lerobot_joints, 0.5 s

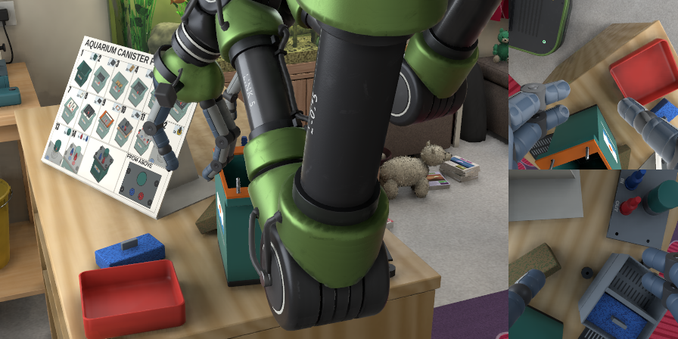R joints 25 23 89 34 -102 78, 625 -423 215, 28 -23 -93, -19 -97 18, 81, tips 0 -50 145, 12 48 147, -12 49 147. L joints -40 9 125 -32 -104 -144, 432 -1 291, 0 0 -100, 98 21 0, 40, tips 0 30 146, 12 -28 146, -12 -28 147. Torso joints 767. Base. Camera -134 695 672, 51 -76 -40, -83 -55 -2
{"right_j1.pos": 25.1, "right_j2.pos": 23.4, "right_j3.pos": 89.2, "right_j4.pos": 34.1, "right_j5.pos": -102.0, "right_j6.pos": 78.1, "right_grip.pos": 64, "right_thumb_x.pos": 0.0, "right_thumb_y.pos": -49.7, "right_thumb_z.pos": 145.4, "right_index_x.pos": 11.5, "right_index_y.pos": 48.4, "right_index_z.pos": 146.7, "right_middle_x.pos": -11.5, "right_middle_y.pos": 48.8, "right_middle_z.pos": 146.7, "left_j1.pos": -40.2, "left_j2.pos": 8.5, "left_j3.pos": 125.5, "left_j4.pos": -32.1, "left_j5.pos": -104.2, "left_j6.pos": -143.9, "left_grip.pos": 32, "left_thumb_x.pos": 0.0, "left_thumb_y.pos": 29.5, "left_thumb_z.pos": 145.8, "left_index_x.pos": 11.5, "left_index_y.pos": -27.6, "left_index_z.pos": 146.5, "left_middle_x.pos": -11.5, "left_middle_y.pos": -27.7, "left_middle_z.pos": 146.6, "t1.pos": 767.2, "forward.pos": 0.0, "left.pos": 0.0, "turn_left.pos": 0.0}

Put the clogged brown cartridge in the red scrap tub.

{"right_j1.pos": 18.7, "right_j2.pos": 27.3, "right_j3.pos": 87.8, "right_j4.pos": 23.0, "right_j5.pos": -93.6, "right_j6.pos": 131.2, "right_grip.pos": 64, "right_thumb_x.pos": 0.0, "right_thumb_y.pos": -49.4, "right_thumb_z.pos": 145.4, "right_index_x.pos": 11.5, "right_index_y.pos": 48.2, "right_index_z.pos": 146.9, "right_middle_x.pos": -11.5, "right_middle_y.pos": 49.4, "right_middle_z.pos": 146.9, "left_j1.pos": -40.3, "left_j2.pos": 8.5, "left_j3.pos": 125.4, "left_j4.pos": -32.1, "left_j5.pos": -104.2, "left_j6.pos": -143.9, "left_grip.pos": 32, "left_thumb_x.pos": 0.0, "left_thumb_y.pos": 29.9, "left_thumb_z.pos": 145.6, "left_index_x.pos": 11.5, "left_index_y.pos": -28.4, "left_index_z.pos": 146.5, "left_middle_x.pos": -11.5, "left_middle_y.pos": -28.2, "left_middle_z.pos": 146.6, "t1.pos": 767.2, "forward.pos": 0.0, "left.pos": -0.2, "turn_left.pos": 0.0}
